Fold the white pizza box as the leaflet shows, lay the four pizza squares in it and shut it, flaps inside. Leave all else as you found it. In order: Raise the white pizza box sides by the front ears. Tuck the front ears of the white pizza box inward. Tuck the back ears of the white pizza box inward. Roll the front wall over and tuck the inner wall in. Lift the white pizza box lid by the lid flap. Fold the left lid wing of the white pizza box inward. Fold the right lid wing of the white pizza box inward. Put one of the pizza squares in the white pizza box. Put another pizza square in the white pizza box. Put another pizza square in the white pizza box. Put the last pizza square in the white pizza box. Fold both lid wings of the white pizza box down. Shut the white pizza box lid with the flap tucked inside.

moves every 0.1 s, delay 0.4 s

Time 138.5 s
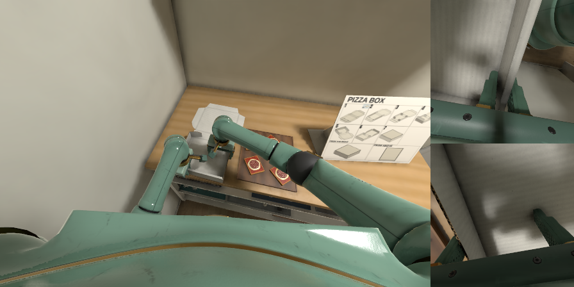C557 R504661335498600501403498524095e559592287 L467660313501600503474503403016e442617244

L500500499
L500500499500499499504
hold
L500500500
hold
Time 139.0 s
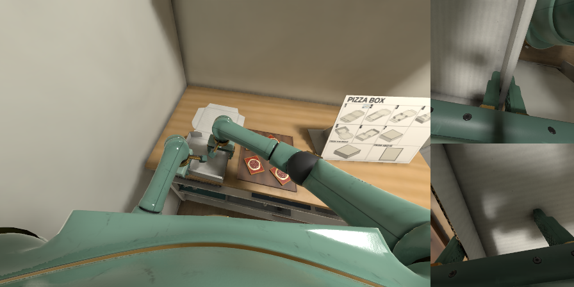C557 R504661335498600502403498524095e559592287 L466660312501600502474502403009e442617244

hold
L500500500501500499490
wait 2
L499500500501499499514
hold
L499501500502500499487
hold
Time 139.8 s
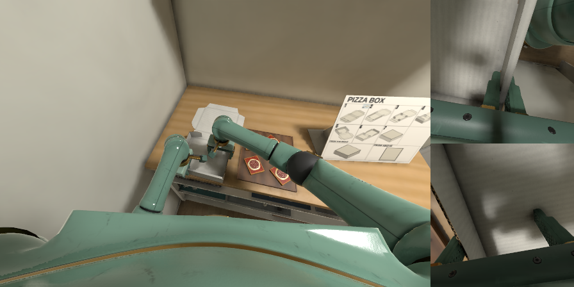C557 R504661335498600501403498524095e559592287 L466660312500600501474501403008e443617244

L500501500
L500502500
hold
hold
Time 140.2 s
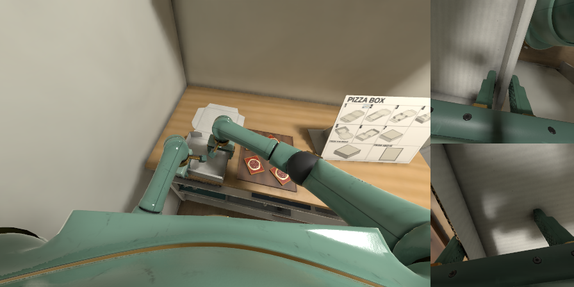C557 R504661335498600501403497524095e559592287 L466660312501600502475502403010e442617243

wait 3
R502503498499500497504 L500503500499500500496
R503500498499500497508 L500503500499500500504
R501498498
R500494499499500499496
R500486498
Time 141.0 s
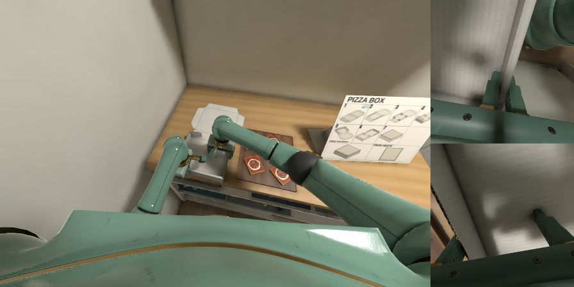C557 R504661335498600502403498524096e559592287 L466660312501600502474503403010e442617243

R501480498500500499496
R499477497
R498478497499500500495
R498480495499500500500
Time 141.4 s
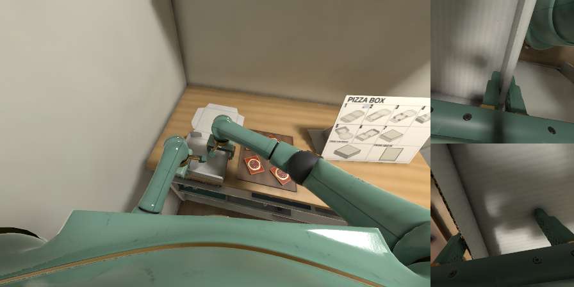C557 R505659334500600501403499524099e559592287 L466660312501600502474502403009e442617243

R498482492500500500484
R497486488500500502500
R496491485501500505484
R496495481501500506500
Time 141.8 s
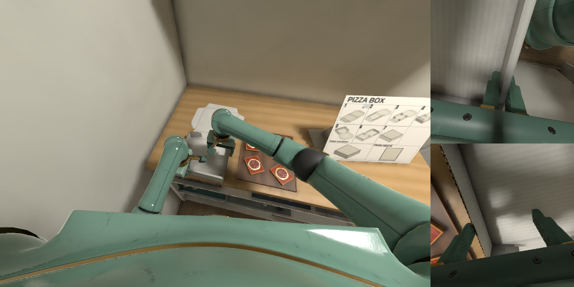C557 R504650333500600500403500524090e562590289 L466660312501600502474502403009e442617243

R495497479501500507484
R495498478501500507500
R495498478501500507484
R495497478501500506500
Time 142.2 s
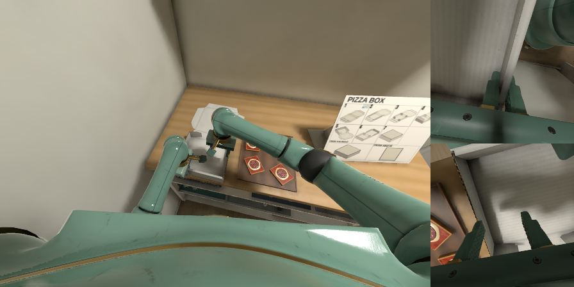C557 R503645327495600502403495524058e566590288 L466660312501600502474502403009e442617243

R494498479501500506484
R494499480501500506500
R494499479501500506500
R496501482501500504500
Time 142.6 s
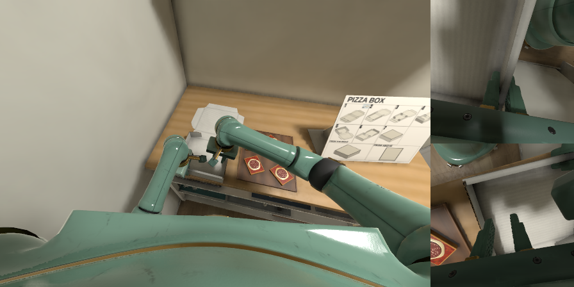C557 R501643318486599504404485524026e573594283 L466660312501600502474502403009e442617243

R497503485500500502490
R497506487
R497506488
R498504493
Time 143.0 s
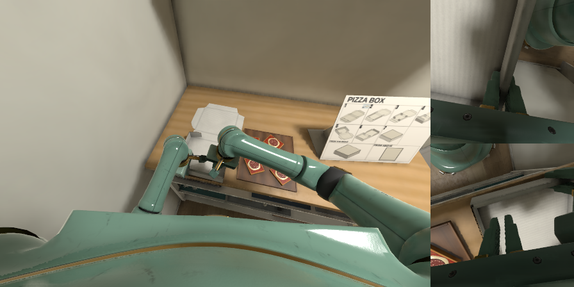C557 R499643309478597506406477524010e577597279 L466660312501600502474502403009e442617243

R500501498
hold
hold
hold
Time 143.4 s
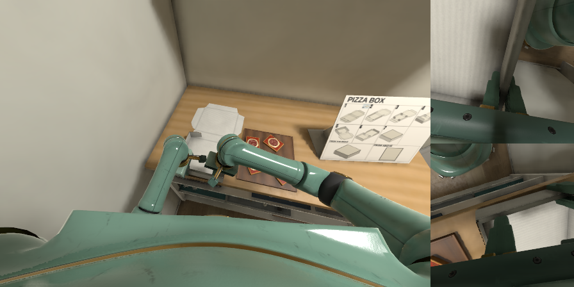C557 R498645304477597506406476524000e578600276 L466660312501600502474502403009e442617243

hold
R500500501
R500501501
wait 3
R500501501
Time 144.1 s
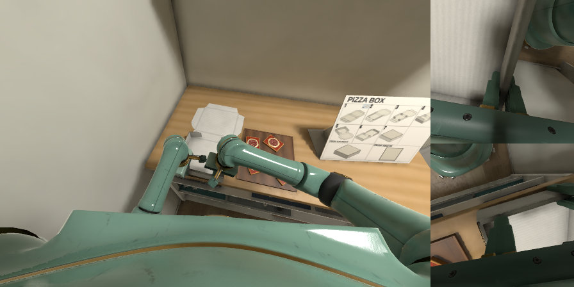C557 R498645304477597506406476524000e578600275 L466660312501600502474502403009e442617243

R500502501
R500503501
R500504501
R500504501
R500503501
R500503501
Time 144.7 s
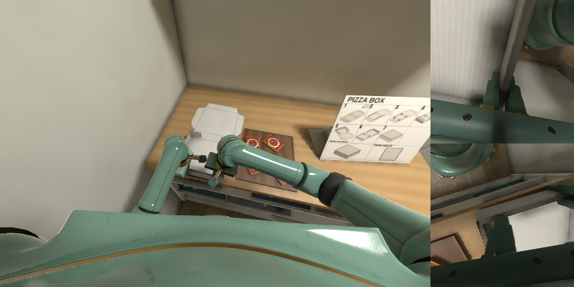C557 R498646304477597506406476524000e578600275 L466660312501600502474502403009e442617243

hold
R500502500
R500503500
hold
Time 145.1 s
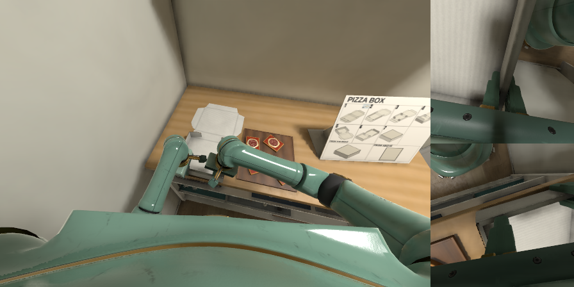C557 R498647305477597506406476524000e578600275 L466660312501600502474502403009e442617243

R500504500
Re499504496
R500505501
hold
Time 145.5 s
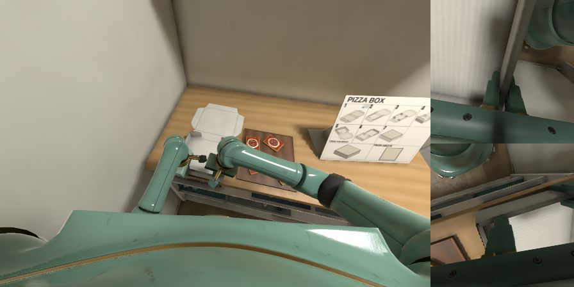C557 R498648305477597506406476524000e578600275 L466660312501600501474502403009e442617244

R500506501 L501502500501500500504
R500507501
hold
R500508501
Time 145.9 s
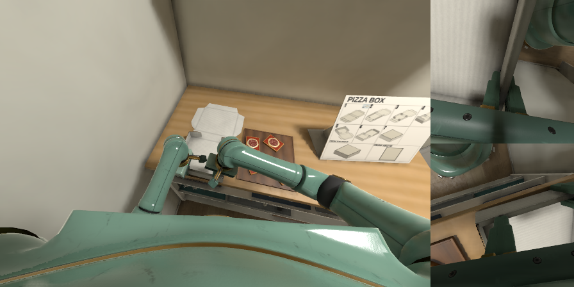C557 R498648305477597506406476524000e577601274 L466660312501600501474502403009e442617244

R500509501
hold
R500500501 L500500501500500500500
hold
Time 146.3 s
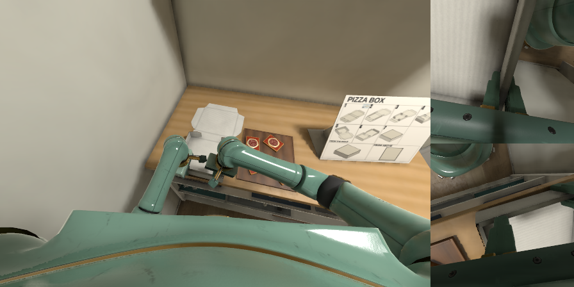C557 R498648305476597506406476524000e577601274 L466660312501600502474502403009e442617244

hold
hold
hold
hold
R503493499 L500500500500500500490
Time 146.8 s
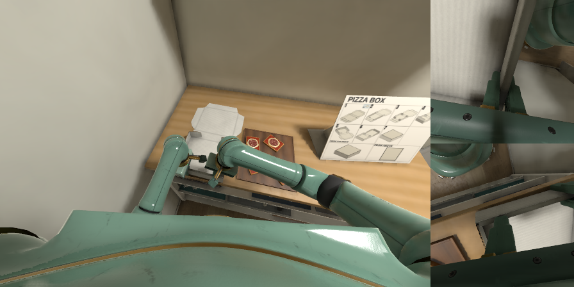C557 R498648305477597506406476524000e577601274 L466660312501600501474501403009e443617243

R506485499500501500500
R509481499499506500500
R511482499497513501500
R516484499496516501500
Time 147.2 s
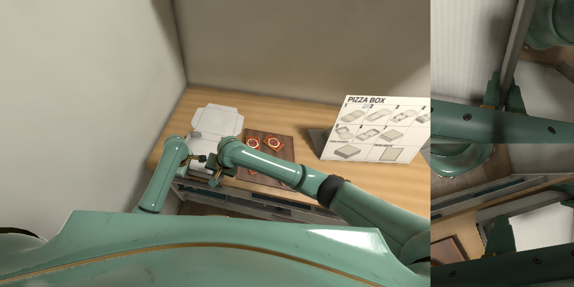C557 R498648305477597506406476524000e577601274 L466660312501600501474501403009e442617243

R521486500496517501500
R525488501495517501500
R528489503495517501500
R530489504496517501500
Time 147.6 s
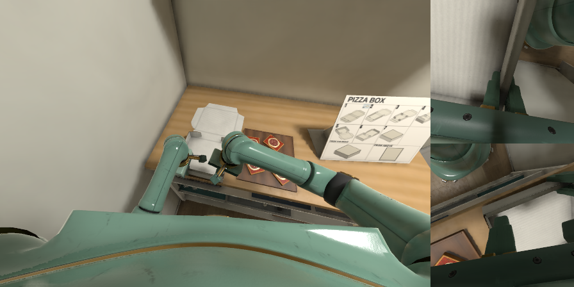C557 R502640304477597507410476536000e581599275 L466660312501600501474501403008e443617243

R531489503496517501500e524492491
R531489502495517501500 L500499499501500500500
R531489502495517501500 L501498499502500499500
R531489502497517502500 L501496499503500499500
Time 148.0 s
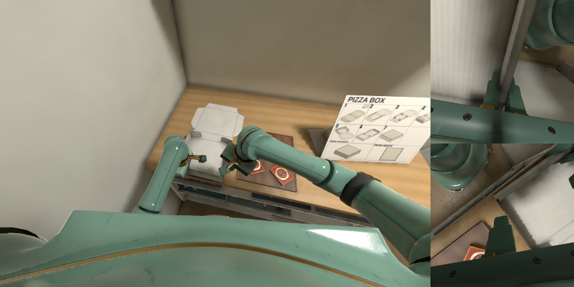C557 R513635305477597506422477558000e590596274 L466660312501600501474501403008e443617243

R531489503498517504500 L501495499504500499500
R532489503498517506500 L500495499504500499500
R531490504497517506500 L500496499503500499500
R529490506497517506500 L501495500503500499500
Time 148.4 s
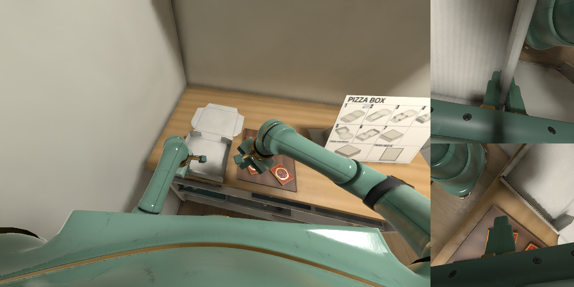C557 R526630306476597506439480577000e601591270 L466660311501600502475503403008e442617243

R527488507497516506514 L502495500504501499500
R525488508497516506507e517488483 L502494500505501499500
R522489508497516506509 L502494499504500498500
R519490510497517507500 L502494500504500498500
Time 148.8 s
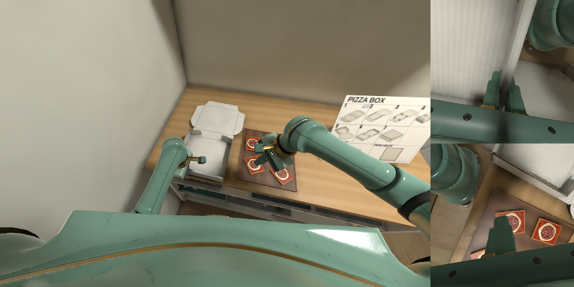C557 R539626308471595510462479590000e613586262 L466658311502600507475507404008e440617241

R518490513496517507503 L502494500504501499500
R517490514496516507500 L502493500505501499500
R516489514496516507503 L503493499505501498500
R517490513495516507500 L503493499505501498500
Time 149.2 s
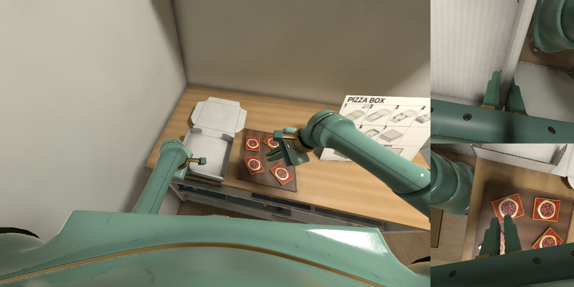C557 R549622312465593513486481597008e620581256 L467656311504599512474513404008e439617239

R517489514495516508504 L503493499505501499500
R517489514495516508500 L504493500505501498500
R516490513495516508503 L504493500505501498500
R516490513495515508500 L504493499505501498500
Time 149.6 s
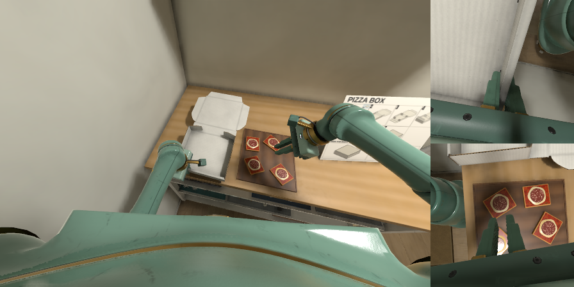C557 R556617317459590517511487598014e624576252 L468653311506598519473520406008e437617237

R516490513495515508504 L504493499505501498500
R517490514494515508500 L504493500506501498500
R517490513494515508504 L505493500506502498500
R516490513494515509500 L504492499506502498500
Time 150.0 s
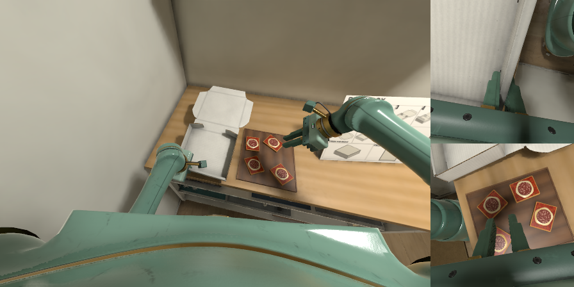C557 R563613323453586520535497594021e627572250 L470650311508596525472527408008e434617235

R517490513494515509503 L504492499505502498500
R517490513493514509500 L505494499505502498500
R516489514493514509504 L506496500505502498500
R514489513493514509500 L506497500506502498500
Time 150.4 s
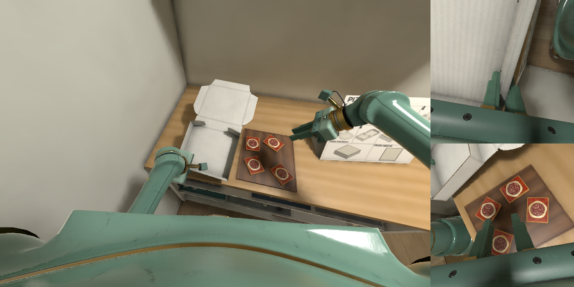C557 R570609328448582524554510584029e628570250 L472648311511594533471535411008e432617233

R512490512493514509503 L506498499506502498500
R509490512493513509500 L505499499506502498500
R506491512492513509504 L506500499505503498500
R503492512492513510500 L505500500505503498500
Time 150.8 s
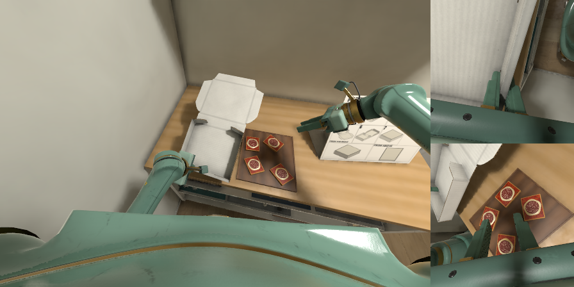C557 R577605334443577527567526569036e629568250 L474646311514591539470541414008e429617231

R502492512493513510503 L505500500505503498500
R501491512495511511500 L506499499505502497500
R499490512498508512504 L506499499505502497500
R498490513500506513500 L506499499505503497500
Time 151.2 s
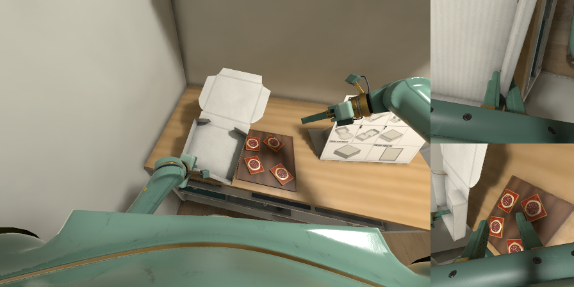C557 R580601339438573530575542551043e629567252 L476645311518587545468549419008e425616230

R499490514501506513500 L506500500505503498500
R499490513501506514500 L506500500505503498500
R499491512500506514500 L507500499505503498500
R499491512500506514500 L506499499504503498500
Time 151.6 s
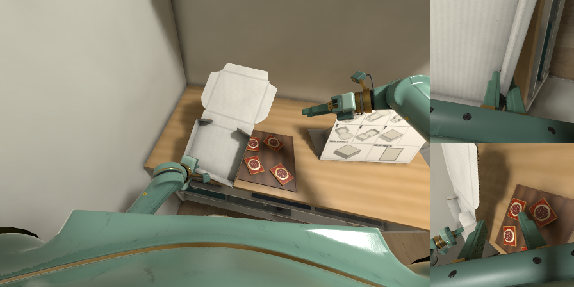C557 R581597344431564535573557538050e628568253 L479645310523583550467555424008e421615229

R499490513500505514500 L505499500504502498500
R500490513499505514500 L505499500504502497500
R500490513499504514500 L505500500504503497500
R500489512499504514500 L505500500504503498500
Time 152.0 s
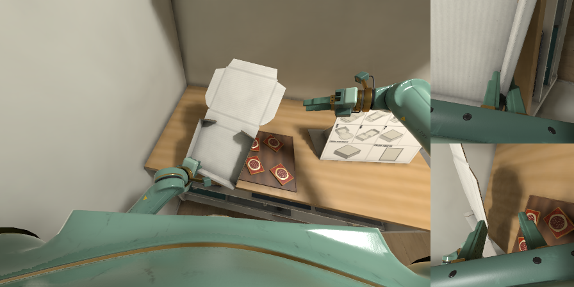C557 R580594350423549541563571532050e626571255 L482645310527579555465561429008e418615228

R499489512500504514500 L505499500504502498500
R500490512502503512500 L505499499503502498500
R500490512505501511500e485515510 L505499499503502498500
R500489513506501510500e481518512 L504499500503502498500
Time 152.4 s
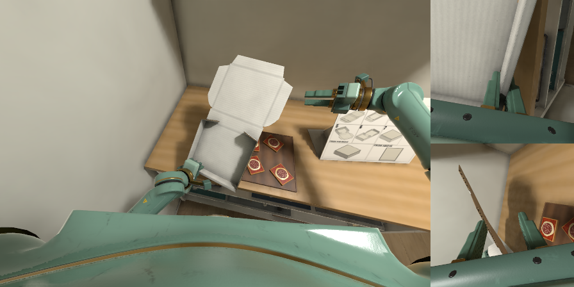C557 R580590355418534546549583528050e623575257 L484646310531575558464566434008e416614228

R499490513506501510500 L503500500503502498500
R500489512506501510500e480515513 L503500500502502498500
R500490510506501510500 L503499500502502499500
R500495506504501506500
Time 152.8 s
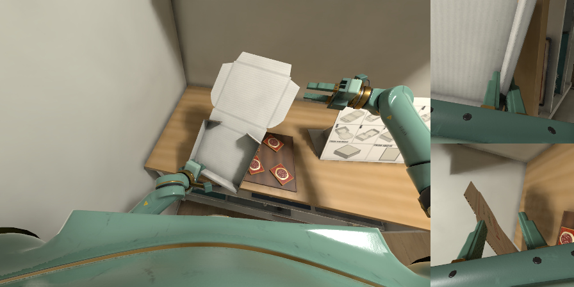C557 R580585361415517549535589530050e618579261 L486645310535572560464569438008e415613228

R500497503 L501499500
hold
hold
hold
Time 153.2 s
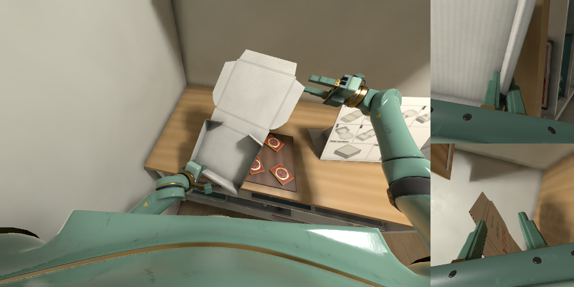C557 R580581365414501551523590536050e610585266 L487645310537570561463572441008e413613228

hold
R500499499
hold
hold
R500500499
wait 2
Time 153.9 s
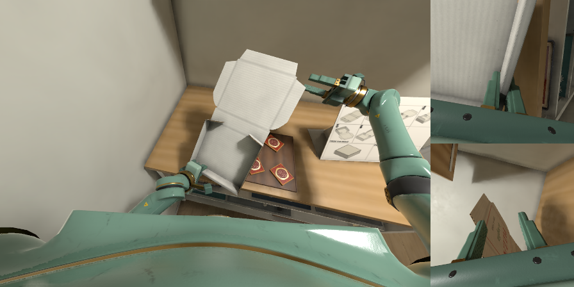C557 R580581366414500551523590537050e610585267 L487645310537570561463572441008e413613228

R495493497503500499503
R489486495506500497495
R487483494508500496500e498505495
R487482495508500495492
R488483496508500495500
R488483496508500496497
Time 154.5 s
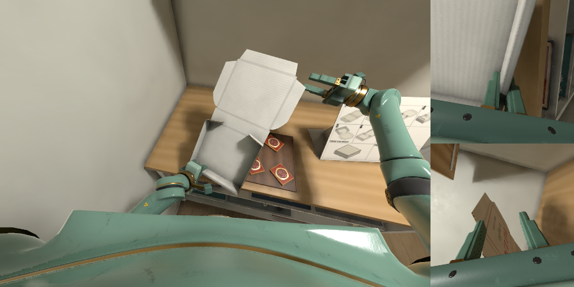C557 R579579365414500551524589540053e610586266 L487645310537570561463572441008e413613228

R488484496508500496500
R487487497507500496495
R487490501
R486494505502500499495
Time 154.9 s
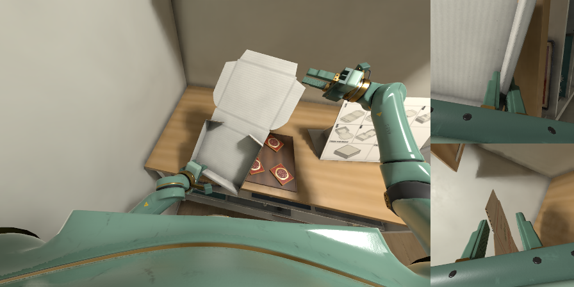C557 R574572363414500551530582549040e610587265 L487645310537570561463572441008e413613228

R485497508
R485498508500500500494
R485499508
R487500508
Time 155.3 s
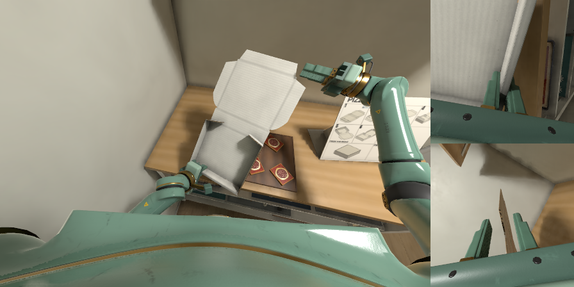C557 R568567363414500552533577555030e609588265 L487645311537570561463572441008e413613228

R492500505
hold
hold
R500499499500500500488
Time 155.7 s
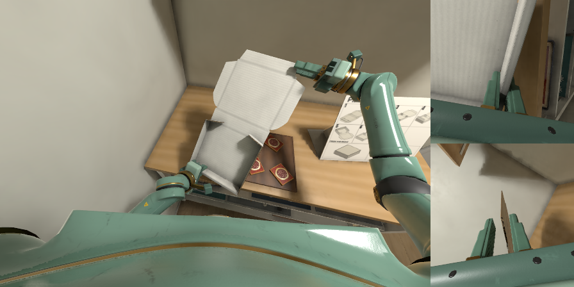C557 R562567366414500551533576556024e606588268 L487645310537570561463572441008e413613228

hold
R500500500
hold
hold
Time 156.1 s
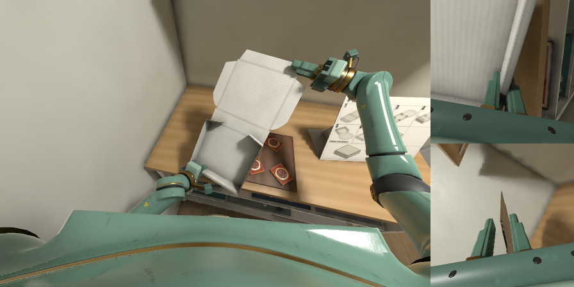C557 R561567367414500552533576556024e605588270 L487645310537570561463572441008e413613228

R500499499500500500488
hold
hold
R500500500
hold
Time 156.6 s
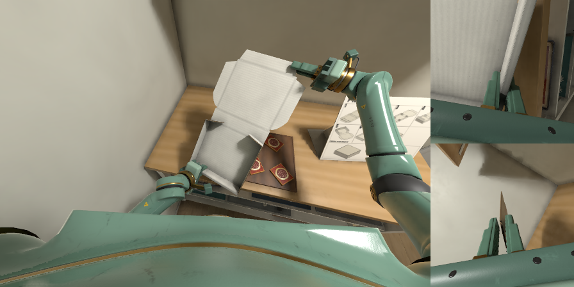C557 R561567367414500552533576556012e605588270 L487645310537570561463572441008e413613228

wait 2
R499498499503500498500
R498496497507500496500
R498495496511500493500
R498494495514500492500
R497493494515500491500
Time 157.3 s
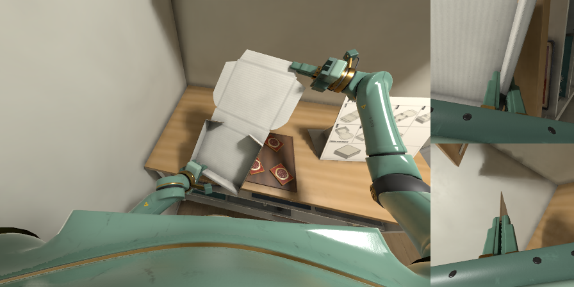C557 R561567367414500552533576555002e605588270 L487645310537570561463572441008e413613228

R497493494515500491500
R496494494515500491500
R496494494516500490500
R496494493516500490500
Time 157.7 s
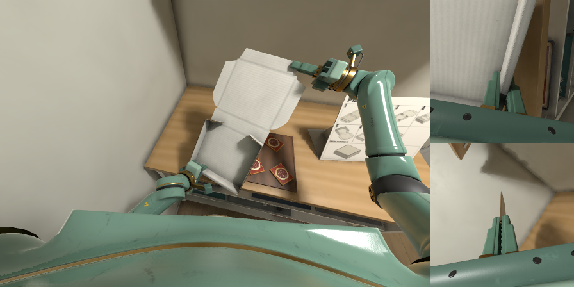C557 R560565366414500552539565565002e604589269 L487645311537570561463572441008e414613228

R496494493516500490500
R496494492516500490500
R495494492517500490500
R496496493517500490500
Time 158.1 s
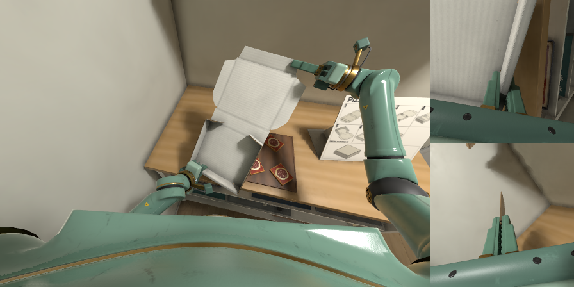C557 R559563364414500552546544577002e603591268 L487645311537570561463571441008e414613228

R496496493516500490500
R496496493516500490500
R496496493516500490500
R496497493516500490500
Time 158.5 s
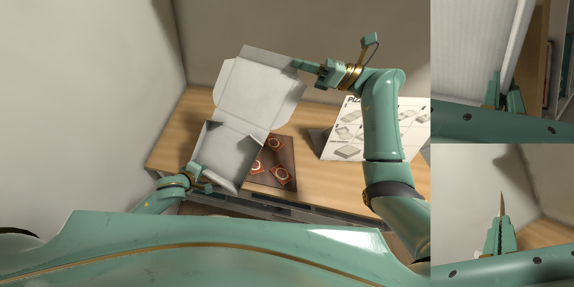C557 R557561361415500552551519584002e602593267 L487645311537570561463571441008e414613228

R496497493516500490500
R495497493516500490500
R495497493515500490500
R496498493516500490500
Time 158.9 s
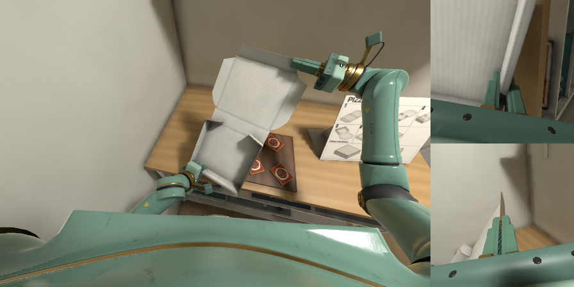C557 R555559358415500552552492585002e600595266 L487645311537570561463572441008e414613228

R496499493516500491500
R496499492516500490500
R497499492516500490500
R496500493515500490500
